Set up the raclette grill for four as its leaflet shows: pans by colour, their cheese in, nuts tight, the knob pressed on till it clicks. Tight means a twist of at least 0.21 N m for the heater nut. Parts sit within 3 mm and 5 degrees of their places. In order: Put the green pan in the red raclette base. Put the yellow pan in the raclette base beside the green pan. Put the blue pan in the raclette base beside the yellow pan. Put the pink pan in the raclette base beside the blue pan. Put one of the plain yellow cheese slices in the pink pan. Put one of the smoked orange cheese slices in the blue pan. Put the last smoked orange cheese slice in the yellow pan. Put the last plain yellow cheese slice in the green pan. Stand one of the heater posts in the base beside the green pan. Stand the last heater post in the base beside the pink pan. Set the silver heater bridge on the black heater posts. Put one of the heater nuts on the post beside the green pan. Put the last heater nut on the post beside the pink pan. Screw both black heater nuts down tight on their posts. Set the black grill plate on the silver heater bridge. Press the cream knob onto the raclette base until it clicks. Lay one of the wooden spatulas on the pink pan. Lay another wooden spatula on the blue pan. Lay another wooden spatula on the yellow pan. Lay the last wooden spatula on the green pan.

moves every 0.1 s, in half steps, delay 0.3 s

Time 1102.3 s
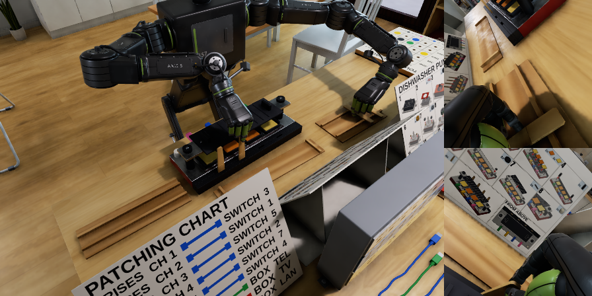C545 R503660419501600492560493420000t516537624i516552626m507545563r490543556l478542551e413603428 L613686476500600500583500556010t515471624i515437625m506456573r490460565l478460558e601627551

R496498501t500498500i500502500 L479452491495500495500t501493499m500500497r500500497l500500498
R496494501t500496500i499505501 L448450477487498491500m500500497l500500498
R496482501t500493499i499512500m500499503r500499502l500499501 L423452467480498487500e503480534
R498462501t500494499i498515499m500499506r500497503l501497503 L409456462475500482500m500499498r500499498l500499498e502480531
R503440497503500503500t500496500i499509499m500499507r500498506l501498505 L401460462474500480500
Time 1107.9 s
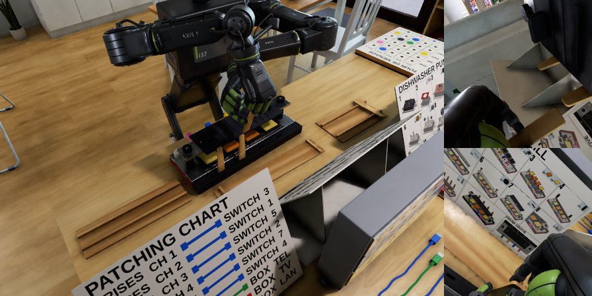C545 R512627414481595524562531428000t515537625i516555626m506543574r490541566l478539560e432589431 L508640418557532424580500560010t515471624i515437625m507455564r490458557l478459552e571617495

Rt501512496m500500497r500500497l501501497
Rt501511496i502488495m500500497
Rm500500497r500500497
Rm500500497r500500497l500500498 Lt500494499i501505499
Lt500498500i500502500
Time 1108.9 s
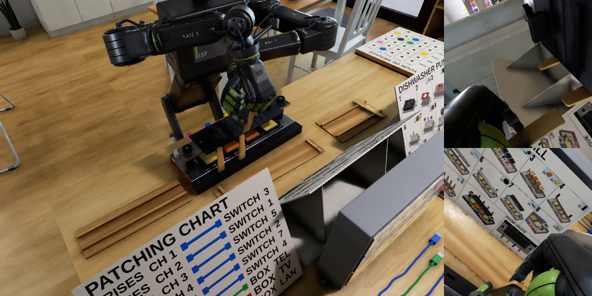C545 R512627414481595524562531428000t515538624i516553625m506544566r490541558l479540553e432589431 L508640418557532424580500560011t515472625i515436626m507455564r490458557l478459552e571617495

Lm500501508
Rr500501499l500501499 Lr500500502l501502503
Lr500500502l501502503
Lm499500502r500500502l501501503
L497498505r500500502
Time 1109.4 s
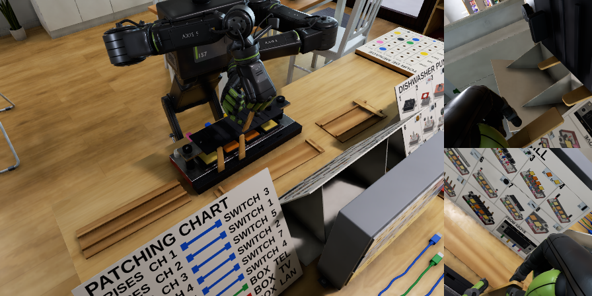C545 R512627414481595524562531428000t515539624i516553625m507545563r490542557l478541551e432589431 L508639418557532424580500560024t515480625i515427626m507455569r490459561l478460555e571617495

L494494510r500500502
L481486528m500500501r500500502l500499501
L474480548
L498490556505500505500r500501501
R503504503502502499500 L537504554513500509500l500500501
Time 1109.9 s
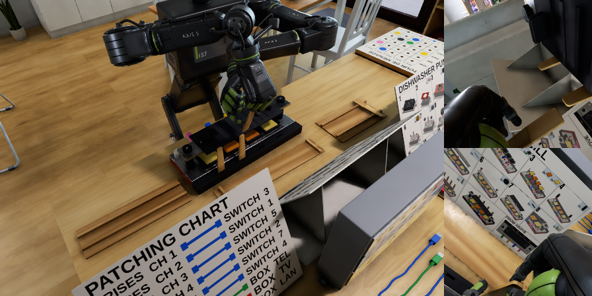C545 R512627414481595524562531428000t515539624i516553625m507545563r490543556l478542551e432589431 L508639419557532424580500561024t515480625i515426626m506456574r490459564l479462558e571617495

R520534505512506497500 L577520550520500513500e577502571
R536566509521512494500 L598528549523500517500
R542586510525514493500 L606530548524500519500
R537588507525514493500e521554486 L602530549523500517500
R526584505521512494500e516548490 L598526549523500517500
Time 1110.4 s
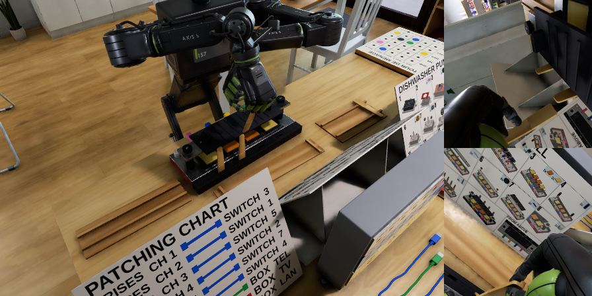C545 R513630414483594528561533428000t515539624i516553625m507545563r490543556l478542551e433591431 L512640432555541427580500560024t515480625i515426626m506456574r490460566l478461560e579616502

R514576507515510494500e510546489 L595526545525502516500
R505548505507506496500e507528494 L600526542525502516500
R500514500 L603524539525500516500
R498498501500500500500 L604524541524500519500
L603524543524500519500
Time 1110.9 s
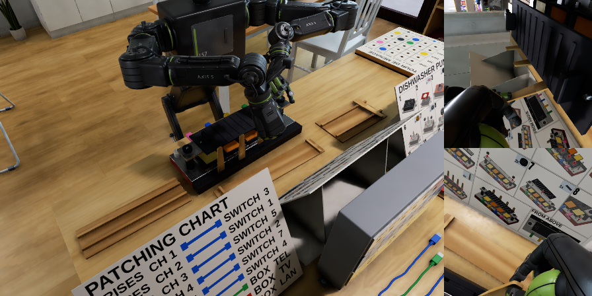C545 R523653416492587549554545429000t515539624i516553625m507545563r490543556l478542551e438605427 L540649445546564439581499559024t515480625i515426626m506456574r490460566l478461560e598618534

L597526545525500516500
L593526548525500516500
L593528546525502516500
L594528541523502517500e497504526
L596528541523502517500e497502513
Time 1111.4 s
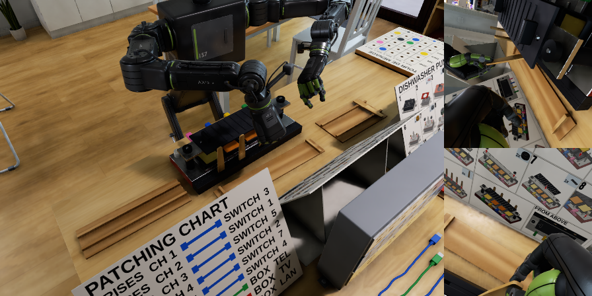C545 R523655417492586550554546429000t515539624i516553625m507545563r490543556l478542551e438606427 L568657457534582454581499559024t515480625i515426626m506456574r490460566l478461560e601619560

L598528542525500516500e501504504
L597528545525500516500e503508489
L596524543525502516500e504506476
L598526542525502516500e504506462
L598526542524500514500e505504449
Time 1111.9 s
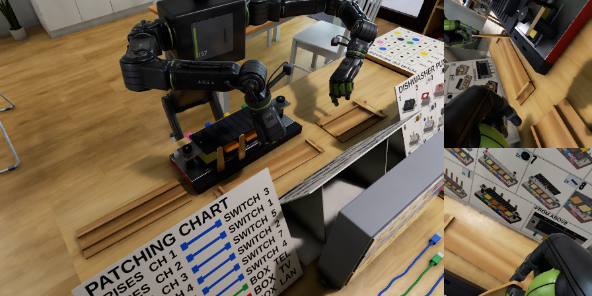C545 R523655416492586550554546429000t515539624i516553625m507545563r490543556l478542551e438605427 L594666469519595474581500558024t515480625i515426626m506456574r490460566l478461560e600621568

L589526538523500515500
L574520530520500511500
L540512518512500505500
hold
hold
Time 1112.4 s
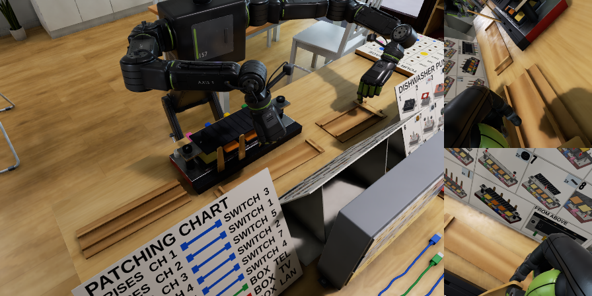C545 R523655416492586550554546429000t515539624i516553625m507545563r490543556l478542551e438606427 L620673482503600495582501557024t515480625i515426626m506456574r490460566l478461560e601622558

L496496501
L498498501502500499500
hold
R498500499t503511496i502489496
hold
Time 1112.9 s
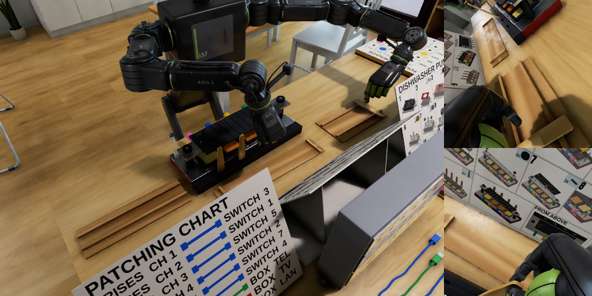C545 R523655416492586550554546429000t515539624i516553625m507545563r490543556l478542551e438606427 L625675484500600499582500557024t515480625i515426626m506456574r490460566l478461560e601623553

hold
hold
R497504503498502499500 L494522502499502498500
R495508505497504497500 L492546502
R493510506 L494546502500502500500
